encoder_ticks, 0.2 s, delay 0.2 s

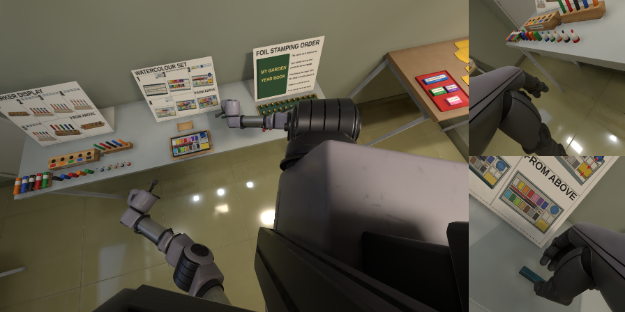R joints -18 35 84 -4 -53 79, 329 -587 47, 0 0 -100, 46 -89 0, 24, tips 15 28 124, 22 67 125, 5 67 125, -11 40 66, -27 38 59. L joints 34 -17 40 154 40 -160, 622 -24 60, 0 0 -100, -100 0 0, 96, tips 15 12 123, 26 -105 124, 5 -106 125, -16 -106 122, -40 -102 103. Torso joints 653. Base. Camera 170 -51 888, 6 -31 -95, -98 -19 0
1842,2441,3008,2002,1441,2952,24,15,28,124,22,67,125,5,67,125,-11,40,66,-27,38,59,2440,1858,2502,3796,2507,226,96,15,12,123,26,-105,124,5,-106,125,-16,-106,122,-40,-102,103,653,0,0,2048

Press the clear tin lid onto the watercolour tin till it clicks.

1867,2410,2949,1973,1476,2950,24,15,27,124,22,67,125,5,66,125,-11,40,66,-27,38,59,2440,1858,2503,3797,2508,226,96,15,12,123,26,-105,124,5,-106,125,-16,-106,122,-40,-102,103,653,0,0,2048
